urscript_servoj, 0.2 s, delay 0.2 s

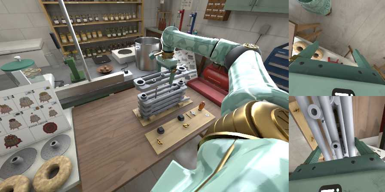R joints 116 80 -104 85 131 -114 148, 445 -549 241, 0 1 -100, 96 -27 0, 101. L joints -16 82 48 134 161 -146 101, 299 397 289, -1 0 -100, -1 100 0, 110. Torso joints 306. Base. Head -46 40. Camera 139 -63 579, 53 -55 -65, -72 -69 0
servoj([2.0295, 1.3912, -1.8207, 1.4796, 2.2854, -1.9936, 2.5881]) # right
rq_move(22) # right
servoj([-0.2713, 1.4282, 0.8333, 2.3393, 2.8060, -2.5563, 1.7616]) # left
rq_move(0) # left
set_torso([0.306])
set_base([0.000, 0.000, 0.0000])
set_head([-0.8044, 0.7044])

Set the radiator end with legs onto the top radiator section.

servoj([2.0248, 1.3959, -1.8180, 1.4880, 2.2806, -1.9897, 2.5861]) # right
rq_move(58) # right
servoj([-0.2758, 1.4190, 0.8397, 2.3400, 2.8116, -2.5686, 1.7659]) # left
set_base([0.000, 0.000, -0.0001])
